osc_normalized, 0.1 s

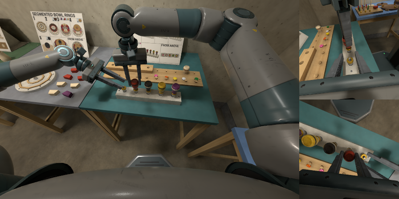R 507 76 108, 0 0 -100, -9 100 0, 40. L 516 151 92, -12 -84 -53, -99 14 0, 42. Base. Camera 128 2 470, 60 0 -80, 0 -100 0

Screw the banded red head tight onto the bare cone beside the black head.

[0.000, 0.000, 0.000, -0.001, 0.000, -0.334, 0.53, 0.000, 0.000, 0.000, 0.000, 0.000, 0.000, 0.34, 0.000, 0.000, 0.000]
